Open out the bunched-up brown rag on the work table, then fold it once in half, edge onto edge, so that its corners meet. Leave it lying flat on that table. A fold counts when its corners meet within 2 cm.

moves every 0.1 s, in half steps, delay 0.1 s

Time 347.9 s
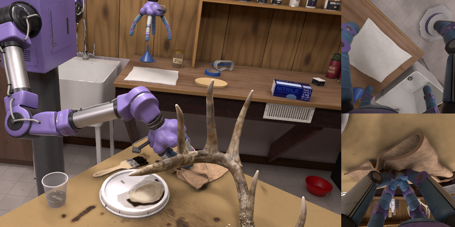C524 R528638464561579511543456579005t500488681i515504681m500513681r490500683 L479571678500600500491500400195t500610679i610500679m500390679r390500679

hold
R504496500t500508496i493496497m499488496r510499496
R509482501t500520490i478497488m499476483r526500486
R512472503t500529482i465497476m499463469r541500472
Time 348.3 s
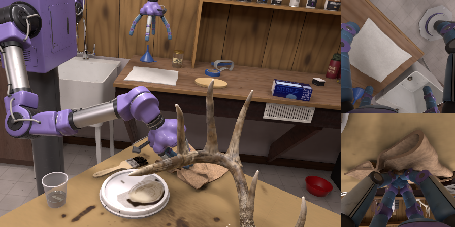C524 R528637464561579511543456579003t500488682i515503680m501510684r491499683 L479571678500600500491500400195t500610679i610500679m500390679r390500679

R512470503t500534477i459497469m499457462r548500464
R509480501t500533477m498458464
R504490500
hold
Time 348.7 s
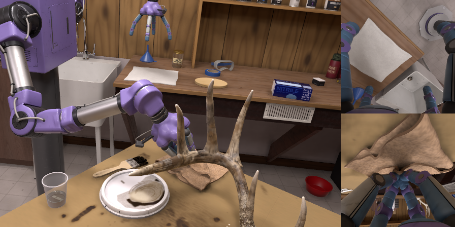C524 R531632464561579511543456579000t500491681i513504680m502510681r492501683 L479571678500600500491500400195t500610679i610500679m500390679r390500679

hold
R514488504
R530474510
R545466512
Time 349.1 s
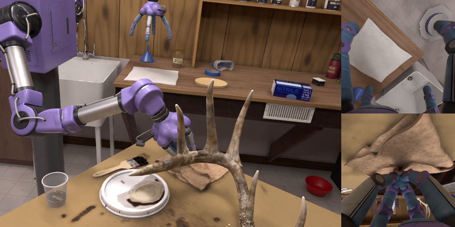C524 R533630465561579511542456579000t500491681i513504680m502510681r492501683 L479571678500600500491500400195t500610679i610500679m500390679r390500679

R551470514
R558482514
R562498511
R562510511
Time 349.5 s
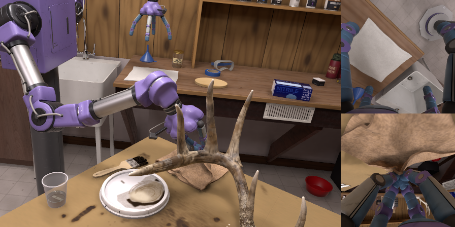C524 R544625467560579512542456579000t500491681i513504680m502510681r492501683 L479571678500600500490500400195t500610679i610500679m500390679r390500679

R557518511
R549524508
R540526504
R529528502
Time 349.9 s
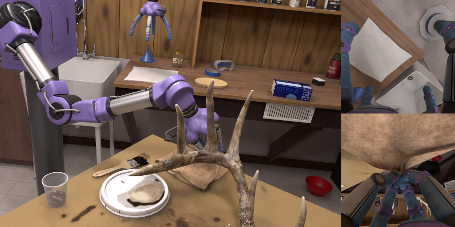C524 R556629469560579512542456579000t500491681i513504680m502510681r492501683 L479571678500600500491500400195t500610679i610500679m500390679r390500679

R522528502
R518528502
R518524502
R512514500
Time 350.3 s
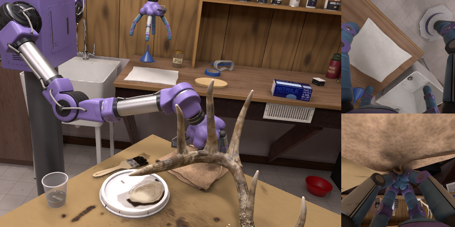C524 R560635470560579511543456579000t500491681i513504680m502510681r492501683 L479571678500600500491500400195t500610679i610500679m500390679r390500679

hold
hold
hold
R505504503
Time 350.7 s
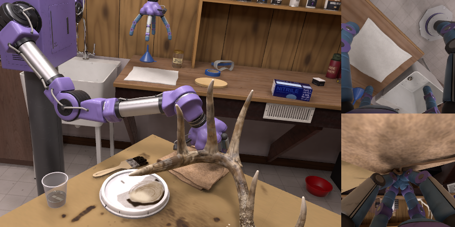C524 R561636470561579511543456579000t500491681i513504680m502510681r492501683 L479571678500600500491500400195t500610679i610500679m500390679r390500679

R509506508
R512506510
R512506508
R508504505
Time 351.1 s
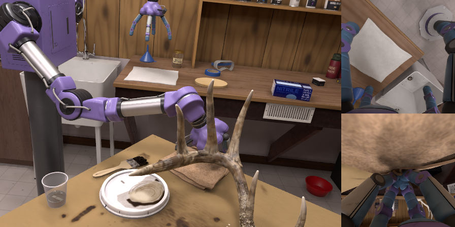C524 R564637471561579511543456579000t500491681i513504680m502510681r492501683 L479571678500600500491500400195t500610679i610500679m500390679r390500679

hold
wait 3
R500498500t500527481i465496474m498464472r541499471
R503496499t500506491i488496488m498487486r517499486
R503494499t500480499i514496498m498517497r482499498
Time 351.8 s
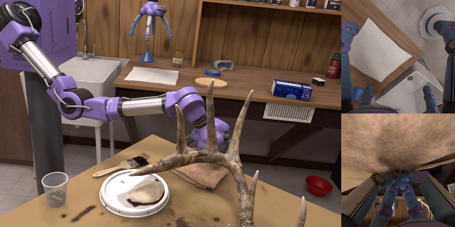C524 R564637472561579511543456579000t500491681i513504679m501510681r492501683 L479571678500600500491500400195t500610679i610500679m500390679r390500679

R502494501t500476499i522496499m498527498r472499498
R502492501t500476501i527497502m499527502
R503492499t500480499i519499502r479500499
R503496499t500485499i511500502
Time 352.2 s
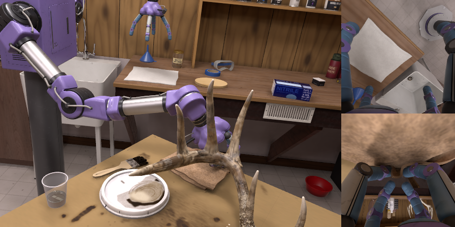C524 R565635472561579511543456579046t500468679i534500678m500533679r469500680 L479571678500600500491500400195t500610679i610500679m500390679r390500679

R502498501t500489499i506500501
R502496501r498500500
R501496498t500501500i496500499m500492497r507500498
R501498498t500512498i482500494m500481492r519500493
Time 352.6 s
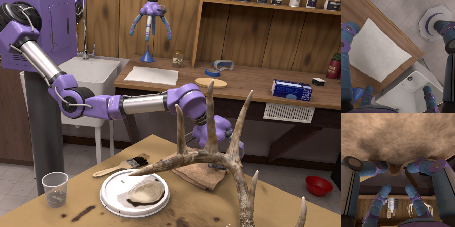C524 R565634472561579511543456579062t500456677i541500679m500538679r463500679 L479571678500600500491500400195t500610679i610500679m500390679r390500679

Rt500522493i469500486m500469484r531500485
Rt500523490i468500482m500470482r531500482
Rt500513495i482500491m500483492r517500491
Rt500500502i501500503m500501504r499501503
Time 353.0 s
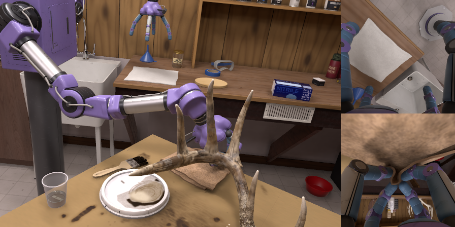C524 R565634472561579511543456579011t500479670i512499666m501509665r491498666 L479571678500600500491500400195t500610679i610500679m500390679r390500679

Rt500494505i508501507m499508507r493502507
Rt500493505i509501507m499509507r491502507
Rt500495504i509500506m499508506r492501506
Rt500496503i507500505m500507505r493500505
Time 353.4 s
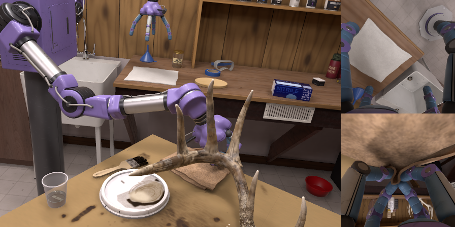C524 R565634472561579511543456579024t500473675i520500673m500517673r484500673 L479571678500600500491500400195t500610679i610500679m500390679r390500679

Rt500497502i505500503m500505503r495500503
Ri504500502m500503502
Rm500502501r497500501
Rt500499501i502500501m500502501r498500501
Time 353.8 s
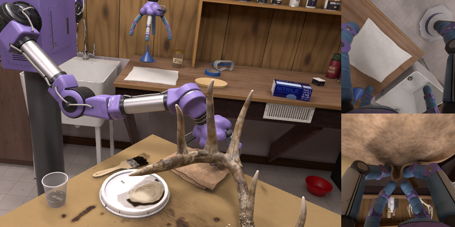C524 R565634472561579511543456579033t500470677i526500677m500522677r478500676 L479571678500600500491500400195t500610679i610500679m500390679r390500679

Ri502500501m500502501r498500501
Rt500499501i502500501r498500501
hold
Rm500501501r499500501
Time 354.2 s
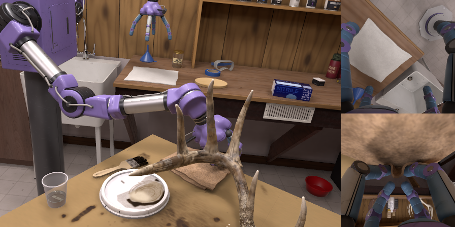C524 R565634472561579511543456579036t500468679i528500678m500524678r475500678 L479571678500600500491500400195t500610679i610500679m500390679r390500679

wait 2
R500488500
R500470500
R494456498499506502500
R486452496500514507500
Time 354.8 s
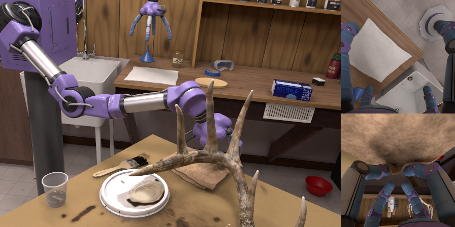C524 R565630472561579511543456579037t500468679i528500678m500525678r475500678 L479571678500600500491500400195t500610679i610500679m500390679r390500679

R479456491501522510500t500496500i508500500m500511500r489500500
R476462489501528513500t500494500i510500500m500513500r487500500
R472470489501530513500
R473470487501530513500i504500501r494500501
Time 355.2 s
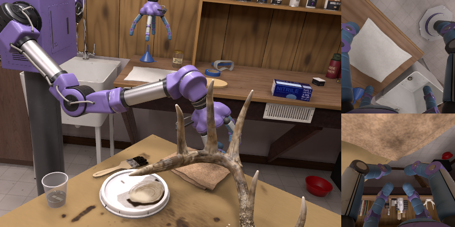C524 R560621470556583501559459570050t500464679i535500678m500534678r466500678 L479571678500600500491500400195t500610679i610500679m500390679r390500679

R473470487502530516500
R473470487502530516500
R473470487500530514500
R474472488500530514500
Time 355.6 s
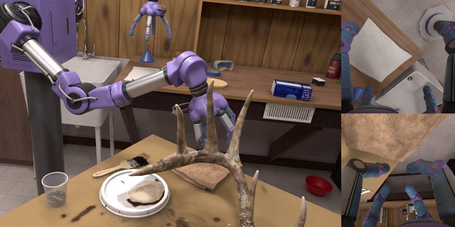C524 R554615467547588491576465554056t500462679i538500679m500538678r462500679 L480571678500600500491500400195t500610679i610500679m500390679r390500679

R479476491501524513500
R484482492502518508500
R489490495501512506500
R497494498
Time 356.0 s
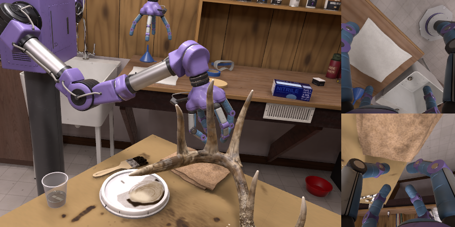C524 R549611464539591484586470541056t500462679i537500679m500538678r462500679 L479571678500600500491500400195t500610679i610500679m500390679r390500679

hold
hold
R498502499t500499500i502500500m500501500r499500500
R496506500499494497500t500493500i507500500m500507500r493500500
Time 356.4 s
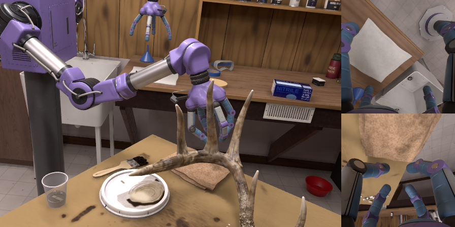C524 R549610464538591484587471540056t500462679i538500679m500538678r462500679 L479571678500600500491500400195t500610679i610500679m500390679r390500679

R492512497500486496500i507500500
R487516494501480491500
R484520495500476488500
R484522495500474488500
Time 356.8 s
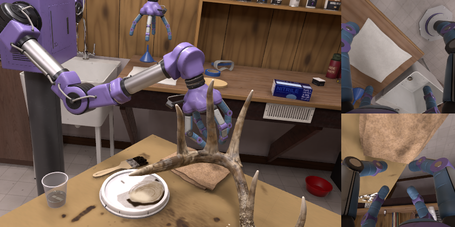C524 R547613464545589489579466551069t500455679i544500679m500544679r456500679 L480571678500600500491500400195t500610679i610500679m500390679r390500679

R484524495500474488500
R484524492500474488500
R483522494500474488500
R484520495501474487500
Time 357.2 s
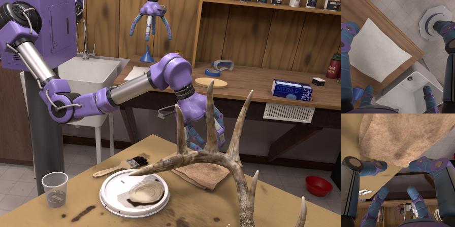C524 R544618463553585499565460565070t500455679i544500679m500545679r455500679 L479571678500600500491500400195t500610679i610500679m500390679r390500679

R484522495501474487500
R484522492501474487500
R484522492500474488500
R484524492500474488500
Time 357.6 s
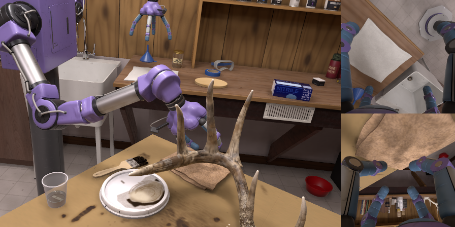C524 R541622462560579510547455576070t500455679i544500679m500545679r455500679 L479571678500600500491500400195t500610679i610500679m500390679r390500679

R485524493501474487500
R485522493501474487500
R485520493500476488500
R487516494499480490500
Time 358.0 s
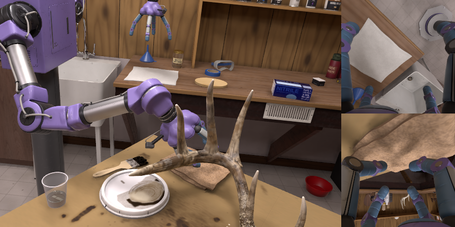C524 R538627461564574521528452583070t500455679i544500679m500545679r455500679 L479571678500600500491500400195t500610679i610500679m500390679r390500679

R491512496500486493500
hold
R500502500500498500500
R500502500
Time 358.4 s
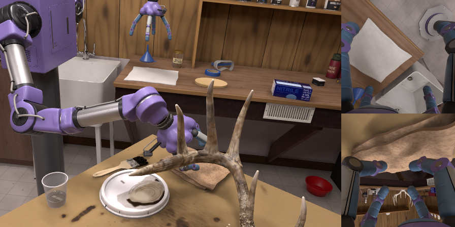C524 R536628461565572525521451585070t500455679i544500679m500545679r455500679 L479571678500600500491500400195t500610679i610500679m500390679r390500679

hold
hold
hold
R494500498501498503500t500488500i512500500m500512500r488500500
R488500497500496507500t500487500i513500500m500513500r487500500
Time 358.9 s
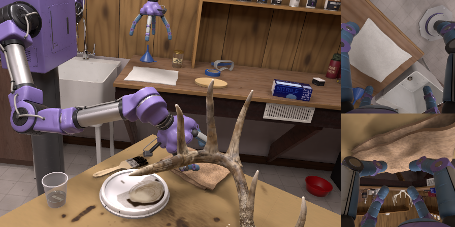C524 R536629461564572526521451585073t500453679i546500679m500546679r454500679 L479571678500600500491500400195t500610679i610500679m500390679r390500679

R484502495499494509500
R483502494499494509500
R482502495499494509500
R483500496498494511500
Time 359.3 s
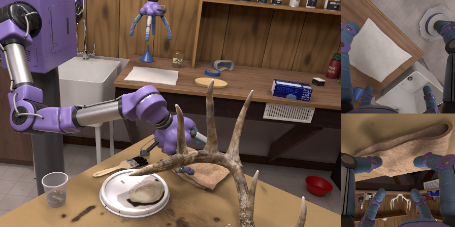C524 R532629460558576528521453586095t500442679i557500679m500557679r443500679 L479571678500600500491500400195t500610679i610500679m500390679r390500679

R485502497500494512500
R486506496501496510500
R488512497500496507500
R492516497
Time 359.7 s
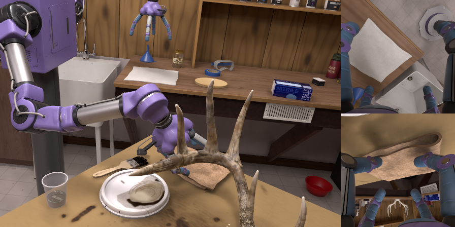C524 R529631459552580529521455587096t500442679i557500679m500558679r442500679 L479571678500600500491500400195t500610679i610500679m500390679r390500679

R497516498
R498516499
R500516500
R501514503
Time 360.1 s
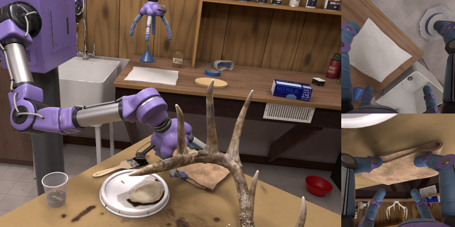C524 R528634459551580530520455587095t500442679i557500679m500558679r442500679 L479571678500600500491500400195t500610679i610500679m500390679r390500679

R500508500
R500506500i501500500
hold
Rt500498501
Rt500491501i508499500m500506500r494500500
R500504504500496500500t500484501i515499500m500511500r489500500
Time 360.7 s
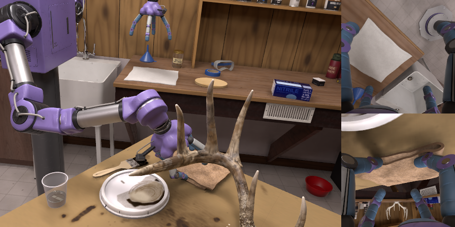C524 R528634459551581529521455587095t500444678i558501679m500558679r442500679 L479571678500600500491500400195t500610679i610500679m500390679r390500679

R498502506502494501500t500482501i517499500
R497504505502492501500t500482500i515499499
R496506502502492501500t500484500i512499499
R496506502502494501500i509499500
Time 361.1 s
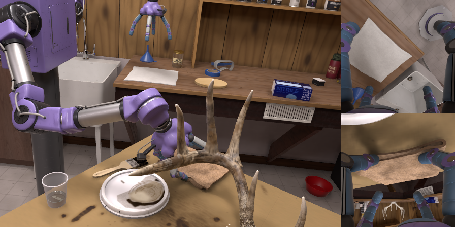C524 R528633460550581532516455588116t500433678i570500678m500568679r432500679 L479571678500600500491500400195t500610679i610500679m500390679r390500679

R498506503502494501500t500488501
R498506503502492501500t500489501i505499501
R496506502502492501500t500494501i502500501m500499500r502500500
R497508501t500504500i493500500m500493500r507500499
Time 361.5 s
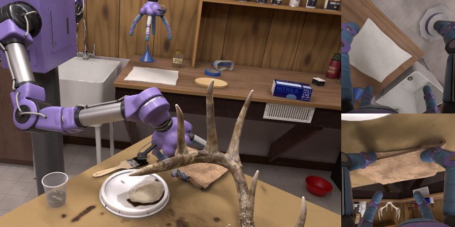C524 R527633461548581534512456589120t500428678i574499678m500568679r432500679 L479571678500600500490500400195t500610679i610500679m500390679r390500679

Rt500510499i485501499m500487498r513500498
Rt500515499i480500498m500481497r518500497
Rm500486498r513500498
Rt500508500i492500500
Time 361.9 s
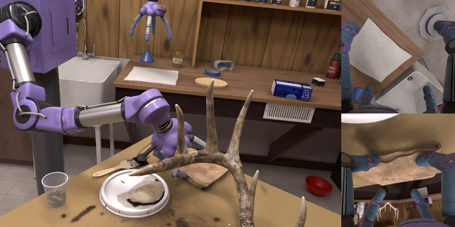C524 R527634461547581535511455589090t500442678i556500677m500552676r448500677 L479571678500600500491500400195t500610679i610500679m500390679r390500679

Rt500505500i497500500m500497501r503500500
R500500500i499500501m500500501r501500501
Ri500500501m500501502
Rt500500501r500500501
Rt500500501r500500501
R500496500t500502501i498500500m500498500r501500501
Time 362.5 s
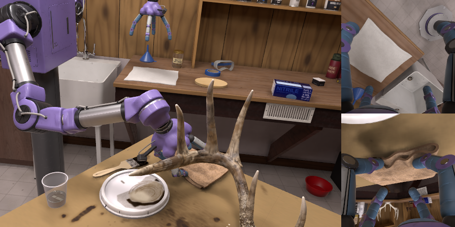C524 R527634461547581535511455588084t500446678i554500678m500550678r450500678 L479571678500600500491500400195t500610679i610500679m500390679r390500679

R502482501t500506499i493500499m500493498r507500499
R503468502499502497500t500507498i491500498m500491498r509500498
R507468504499508494500t500505499i494500499m500494499r506500499
R509476508499512490500t500496502i504500502m500508502r492500502
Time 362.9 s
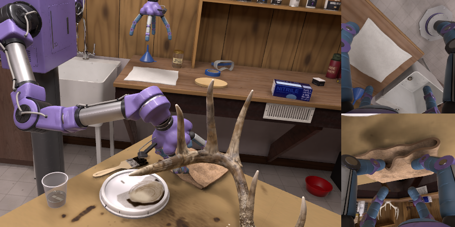C524 R528629461549580534512455588072t500452677i547500677m500544677r457500677 L480571678500600500491500400195t500610679i610500679m500390679r390500679

R511484509499512490500t500494502m500510502
R509488508499510490500t500495501
R507492504
Ri501500500
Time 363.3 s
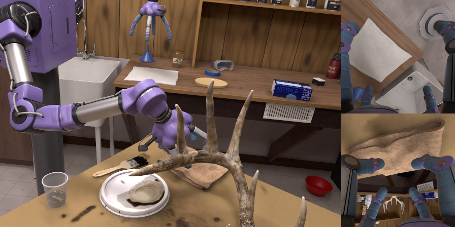C524 R530626463557577529516455588085t500447679i552500679m500552679r448500679 L480571678500600500491500400195t500610679i610500679m500390679r390500679

hold
hold
R514506504498500503500
R530514510497500505500
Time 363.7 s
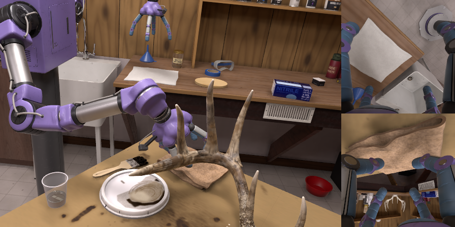C524 R531626463556577529516455588086t500447679i553500679m500553679r448500679 L479571677500600500491500400195t500610679i610500679m500390679r390500679

R540518516496502507500
R536520514496502507500
R525520509497502505500
R513522506498500503500
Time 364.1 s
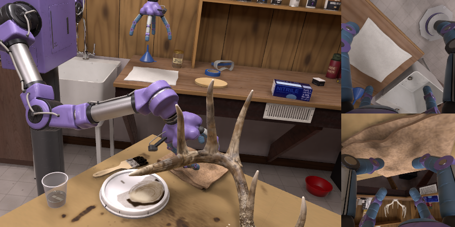C524 R538630466553580527519458589086t500447679i553500679m500553679r448500679 L480571678500600500490500400195t500610679i610500679m500390679r390500679

R503522502
R502518501
R500512500
hold
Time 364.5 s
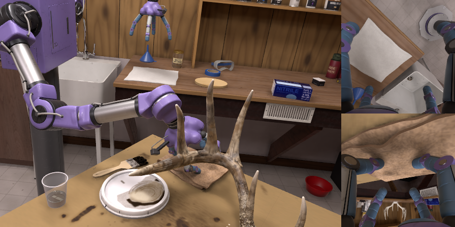C524 R539634466552581527519458589085t500447679i552500679m500553679r448500679 L479571678500600500491500400195t500610679i610500679m500390679r390500679

hold
hold
R495500492i501500499
R493500486500498500500
R490502482
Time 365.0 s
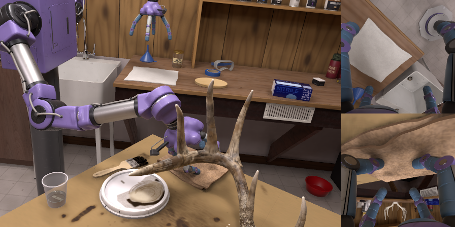C524 R538634465552581527518459589085t500448679i552500678m500553679r448500679 L479571678500600500491500400195t500610679i610500679m500390679r390500679

R490502482500498500500
R489500484500496500500
R490500482t500499501i501499501
R491500485500498500500
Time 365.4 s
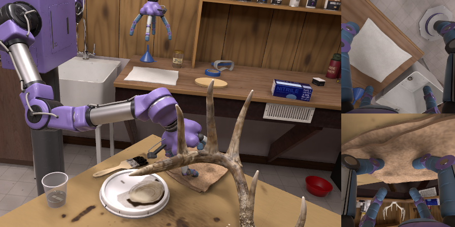C524 R536634461552581528517459590085t500448679i553501678m500553679r448500679 L479571678500600500491500400195t500610679i610500679m500390679r390500679

R491500485500498500500
R490500482500496500500t500498500
R491502485
R494500491
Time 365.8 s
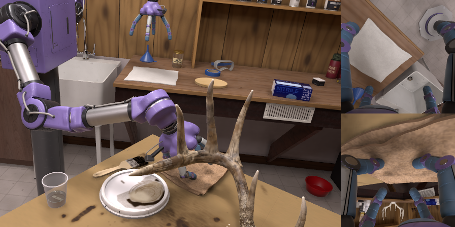C524 R534634458551581529515458590086t500447679i553500679m500553679r448500679 L479571678500600500491500400195t500610679i610500679m500390679r390500679

R498500496i500499500
hold
hold
R500488500
R497474498i500499500
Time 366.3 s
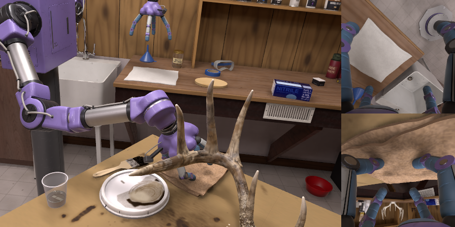C524 R533634457551581529515459590086t500447679i553500679m500553679r448500679 L479571678500600500491500400195t500610679i610500679m500390679r390500679

R486466496501502498500
R476470496502506497500t500501500
R472478496503506495500
R473484497502506497500i500501500
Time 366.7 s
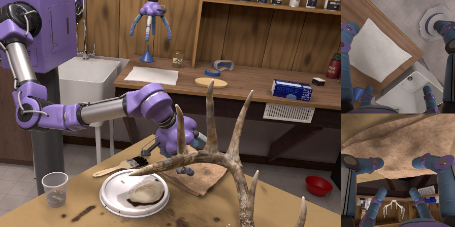C524 R530628456553580528517458589086t500447679i553499679m500553679r448500679 L479571678500600500491500400195t500610679i610500679m500390679r390500679

R483490496
hold
R500500500
hold
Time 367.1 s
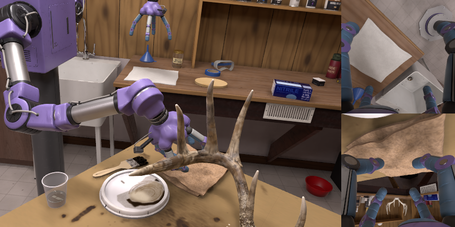C524 R527626456555579527518457588086t500447679i553500679m500553679r448500679 L480571678500600500491500400195t500610679i610500679m500390679r390500679

R502500501
R508500505498506499500
R515500510497514498500
R524498515497522498500
